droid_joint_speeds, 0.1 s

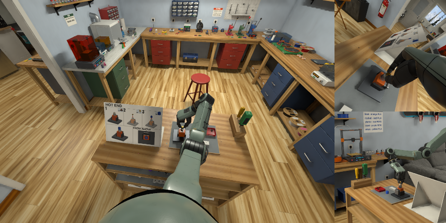R joints 31 47 53 37 -108 -98, 658 -221 138, 0 0 -100, 24 97 0, 1, tips 18 42 148, 22 70 150, 8 53 79, -13 50 70. Torso joints 722. Base. Camera 110 -14 865, 69 -12 -71, -17 -98 0

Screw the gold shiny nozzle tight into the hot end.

[0.06, -0.53, 1.00, 0.00, 0.41, 1.35, 1.00, 0.000, 0.000, 0.000, 0.000, 0.000, 0.000, 0.000, 0.000, 0.000, 0.000, 0.000, 0.000, 0.000, 0.000, 0.000, 0.00]
